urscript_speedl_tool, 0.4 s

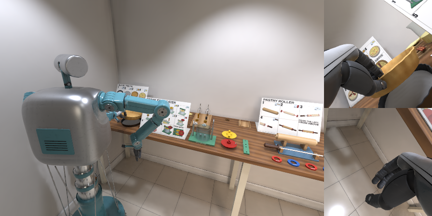R -188 795 956, -1 98 -18, 5 18 98, 24, tips 15 27 125, 21 67 126, 4 67 125. L -342 618 1307, 25 78 57, -31 62 -72, 1, tips 14 -40 124, 20 -55 126, 4 -57 125. Base. Camera 1585, 0 38 92, 100 1 0

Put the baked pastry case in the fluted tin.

speedl(in_tool([0.000, 0.000, 0.000, 0.00, 0.00, 0.00]), a=5) # right
rq_move(191) # right
set_thumb([0.000, 0.000, 0.000]) # right
set_index([0.000, 0.000, 0.000]) # right
set_middle([0.000, 0.000, 0.000]) # right
speedl(in_tool([-0.010, 0.055, 0.059, -0.01, 0.00, 0.00]), a=5) # left
rq_move(255) # left
set_thumb([0.000, 0.000, 0.000]) # left
set_index([0.000, 0.000, 0.000]) # left
set_middle([0.000, 0.000, 0.000]) # left
set_base([0.000, 0.000, 0.000])
